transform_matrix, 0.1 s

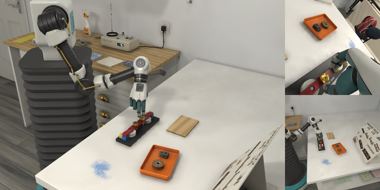R 417 -337 92, 0 1 -100, -16 -99 0, 39, tips 15 20 124, 23 74 126, 6 75 126, -10 40 66, -21 39 59. Base. Camera 364 -1542 825, 4 88 -47, 100 -4 1
matrix: 0.987 -0.161 -0.001 0.417 -0.161 -0.987 0.005 -0.337 -0.001 -0.005 -1.000 0.092; gripper: 0.039; thumb: 0.015 0.020 0.124; index: 0.023 0.074 0.126; middle: 0.006 0.075 0.126; ring: -0.010 0.040 0.066; little: -0.021 0.039 0.059
base: 0.000 0.000 0.000

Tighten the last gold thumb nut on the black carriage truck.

matrix: 1.000 -0.024 0.001 0.420 -0.024 -1.000 0.003 -0.337 0.001 -0.003 -1.000 0.105; gripper: 0.088; thumb: 0.015 -0.008 0.124; index: 0.023 0.101 0.125; middle: 0.006 0.102 0.125
